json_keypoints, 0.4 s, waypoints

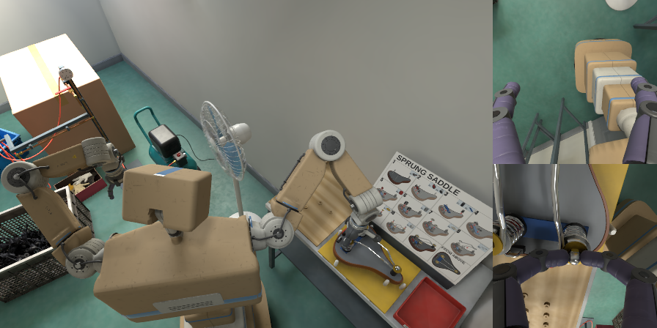R 65 -575 121, 0 0 -100, -63 78 0, 10, tips 0 -14 129, 0 13 130. L 331 238 264, 0 0 -100, 0 -100 0, 126, tips 0 75 146, 0 -74 147. Base. Camera -374 -193 1203, 63 -3 -77, -13 -99 -7
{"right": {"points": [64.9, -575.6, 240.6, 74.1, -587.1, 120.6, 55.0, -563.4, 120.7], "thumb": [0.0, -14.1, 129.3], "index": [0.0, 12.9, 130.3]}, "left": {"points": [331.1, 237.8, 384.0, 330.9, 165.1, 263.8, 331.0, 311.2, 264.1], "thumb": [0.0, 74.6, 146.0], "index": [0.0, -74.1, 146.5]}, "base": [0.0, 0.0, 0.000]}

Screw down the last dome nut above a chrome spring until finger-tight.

{"right": {"points": [65.1, -575.6, 240.0, 77.0, -590.5, 119.9, 52.5, -560.0, 120.0], "thumb": [0.0, -17.9, 129.4], "index": [0.0, 16.6, 130.5]}, "left": {"points": [331.2, 238.0, 383.9, 330.9, 165.1, 263.8, 330.9, 311.2, 264.0]}, "base": [-0.3, 0.1, 0.000]}
